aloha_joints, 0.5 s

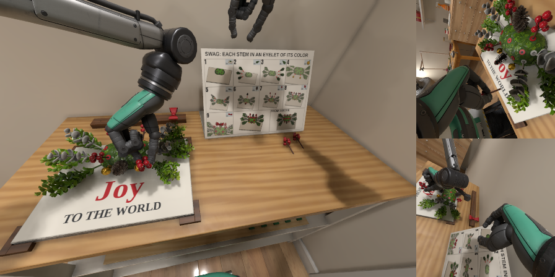R joints 132 42 -82 67 125 -86 -34, 592 -163 1125, 3 9 -100, 35 93 10, 12, tips 15 28 125, 15 65 126, 6 44 74, -10 40 66, -21 39 59. L joints 143 13 -120 92 137 -113 145, 406 73 929, -51 -11 -86, 6 -99 10, 0, tips 16 -37 124, 17 -52 125, 6 -44 68, -10 -42 61, -21 -40 54. Torso joints 132. Base. Head -10 28. Camera 212 -16 1168, 70 -15 -69, -17 -98 5
[2.500, 0.229, -2.103, 1.602, 2.394, -1.975, 2.526, 0.00, 0.016, -0.037, 0.124, 0.017, -0.052, 0.125, 0.006, -0.044, 0.068, -0.010, -0.042, 0.061, -0.021, -0.040, 0.054, 2.300, 0.728, -1.431, 1.166, 2.182, -1.496, -0.597, 0.12, 0.015, 0.028, 0.125, 0.015, 0.065, 0.126, 0.006, 0.044, 0.074, -0.010, 0.040, 0.066, -0.021, 0.039, 0.059, 0.132, 0.000, 0.000, 0.000, -0.175, 0.489]

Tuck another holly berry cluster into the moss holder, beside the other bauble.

[2.460, 0.345, -2.198, 1.515, 2.548, -1.959, 2.671, 0.01, 0.017, -0.041, 0.123, 0.017, -0.048, 0.124, 0.006, -0.044, 0.068, -0.010, -0.042, 0.061, -0.021, -0.040, 0.054, 2.301, 0.728, -1.431, 1.166, 2.182, -1.497, -0.596, 0.12, 0.015, 0.028, 0.125, 0.015, 0.066, 0.126, 0.006, 0.044, 0.074, -0.010, 0.040, 0.066, -0.021, 0.039, 0.059, 0.131, 0.000, 0.000, -0.001, -0.172, 0.489]
